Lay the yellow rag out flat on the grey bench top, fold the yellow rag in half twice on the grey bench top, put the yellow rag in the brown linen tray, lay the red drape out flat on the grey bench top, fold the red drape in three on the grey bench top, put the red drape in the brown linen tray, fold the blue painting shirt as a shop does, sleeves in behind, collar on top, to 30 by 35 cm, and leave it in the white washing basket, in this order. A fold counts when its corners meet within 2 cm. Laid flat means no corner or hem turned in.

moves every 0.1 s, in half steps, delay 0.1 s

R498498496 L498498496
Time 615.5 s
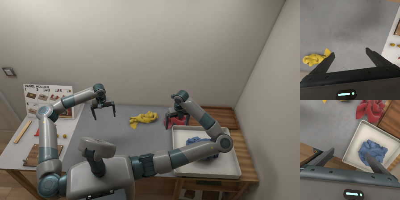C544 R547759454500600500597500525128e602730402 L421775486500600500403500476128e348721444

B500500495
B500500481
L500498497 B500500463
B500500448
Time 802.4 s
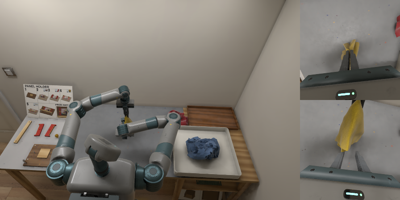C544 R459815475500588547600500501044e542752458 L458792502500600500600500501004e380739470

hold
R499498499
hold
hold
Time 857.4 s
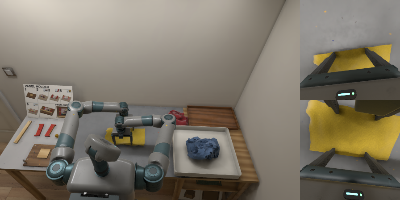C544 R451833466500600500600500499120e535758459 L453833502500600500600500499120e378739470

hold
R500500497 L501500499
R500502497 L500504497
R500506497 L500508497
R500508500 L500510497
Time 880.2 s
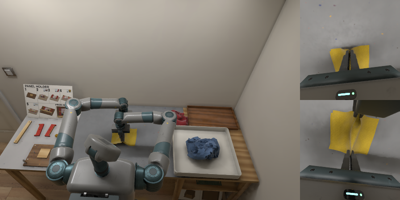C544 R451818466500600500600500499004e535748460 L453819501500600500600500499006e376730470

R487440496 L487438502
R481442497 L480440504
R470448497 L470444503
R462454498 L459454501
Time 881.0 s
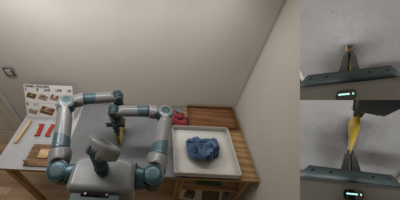C544 R441803467500600500600500499004e524739463 L443803502500600500600500499006e366722467

R453492498 L450486498
R466494496 L464492497
R480498498 L480496498
R491498498
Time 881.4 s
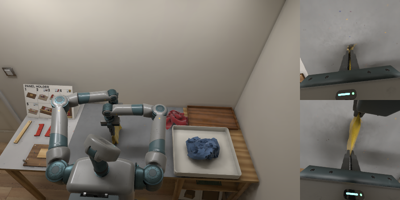C544 R433802467501600500600499499004e517738464 L435801502500600500600500499006e359721465

hold
hold
hold
hold
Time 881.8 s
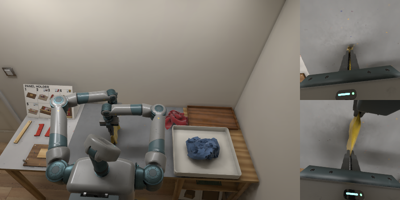C544 R433802467500600500600500499004e517739464 L435801502500600500600500499006e359721465

hold
hold
hold
hold
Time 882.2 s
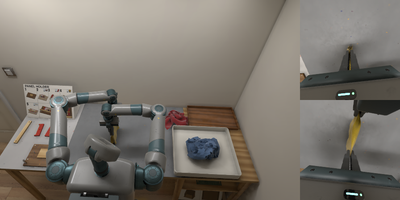C544 R433802467500600500600500499004e517739464 L435801502500600500600500499006e359721465

hold
hold
hold
hold
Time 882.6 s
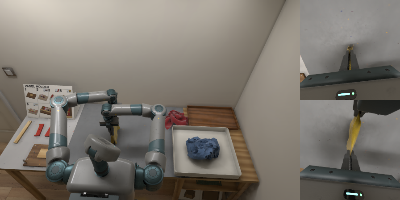C544 R433802467500600500600500499004e517739464 L435801502500600500600500499006e359721465

hold
hold
hold
hold
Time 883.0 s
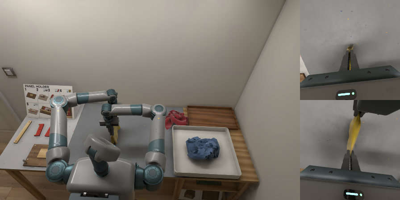C544 R433802467500600500600500499004e517739464 L435801502500600500600500499006e359721465

hold
hold
hold
hold
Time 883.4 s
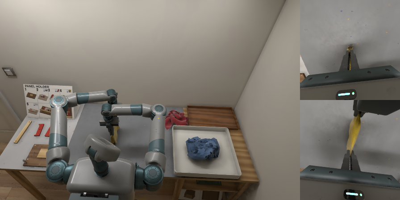C544 R433802467500600500600500499004e517739464 L435801502500600500600500499006e359721465

hold
hold
hold
hold
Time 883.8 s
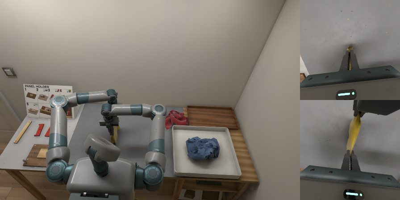C544 R433802467500600500600500499004e517739464 L435801502500600500600500499006e359721465

R493496499499502507500 L490496499500500506500
R482494499501502514500 L479494500501500514500e516486501
R466492502501502525500 L463494502501502525500
R453492501502500534500 L453492501502502534500
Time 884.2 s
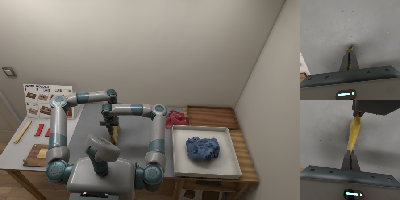C544 R432801467498600500600502498004e518739464 L433801503497600500600503499006e360721465

R449494500502500540500 L446492500502502540500
R449494500502500542500 L445494501502500542500
R450494501502500545500 L448496501502500542500
R453496501502500545500 L451496504502500545500
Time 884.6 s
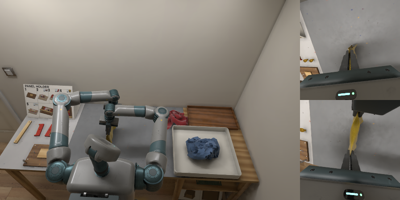C544 R424801468478598501598522499004e522745463 L425801503478598501598522498005e365716465

R456498501502500545500 L453496504502500545500
R460498499502500545500 L458498502502500545500
R462500498502500545500 L459500501504500544500
R464502497502500542500 L463502499504500544500
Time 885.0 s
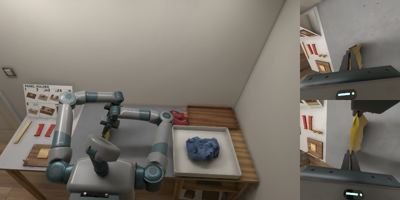C544 R416800468455589502589545499004e530756461 L417801504455589502589545499005e375715467

R473510497502500540500 L474510498503500541500
R487518496503500535500 L489516498502500537500
R510526495501500525500 L508524497503500527500
R531532496501500517500 L528528496501500517500
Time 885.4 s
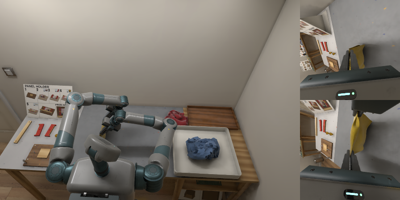C544 R412802468436577503577564500004e537768457 L413802504436577503577564500005e385717468

R544532496501500511500e561534466 L544530494
R549532496 L551530492500502506500
R552528496 L555526493502502504500
R552526496500500503500 L554526495
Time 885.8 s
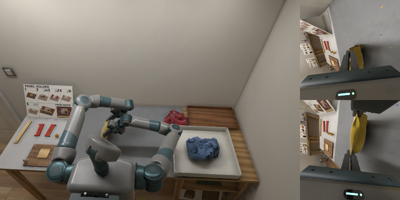C544 R417807468430571503571570500004e546775451 L418807503430572503572570500005e395722469

R554522495 L557524497
R553522492 L557526497
R552524493 L557528497
R549526493 L552526496
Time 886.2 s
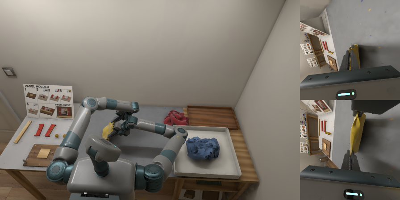C544 R427812467429570504570571500004e557778444 L429812503429571503571571500005e407729468

R539522495 L542522495
R528516496 L528514496
R515508498 L514506496
hold
